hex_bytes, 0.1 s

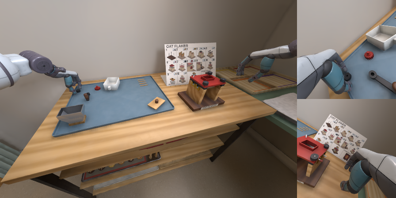R 530 236 501, -6 99 10, -22 -11 97, 45, tips 22 25 153, 29 90 155, 6 91 154. L -493 373 577, 1 100 0, 1 0 -100, 24, tips 21 -27 153, 22 -88 155, 9 -54 93. Camera 403, 0 62 78, 100 0 0

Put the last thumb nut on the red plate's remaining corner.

8008008008008008009E4800800800800800800800800800801800805800800800DA880E7C77F380E8397F38008007E5
